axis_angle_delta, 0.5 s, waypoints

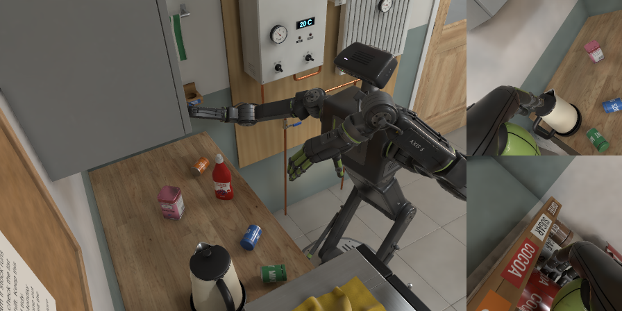R 576 -781 1190, -4 -100 2, 100 -4 -5, 47, tips 15 13 124, 21 75 125, 4 75 125, -13 75 121, -28 88 110. L 470 201 1386, 4 -5 -100, -75 66 -7, 96, tips 15 12 123, 21 -106 124, 4 -106 125, -13 -107 122, -28 -104 102. Base. Camera 977 678 2002, -39 -68 -62, -82 56 -9

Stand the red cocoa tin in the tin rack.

right position: 0.0 0.0 -1.2; gripper: 3.2; thumb: 0.1 3.2 -0.7; index: -0.1 -1.8 -0.4; middle: 0.0 -1.0 -0.3; ring: 0.1 -0.4 -0.1; little: 0.0 0.1 0.0
left position: 0.0 0.0 0.0
base: 0.0 0.0 0.0
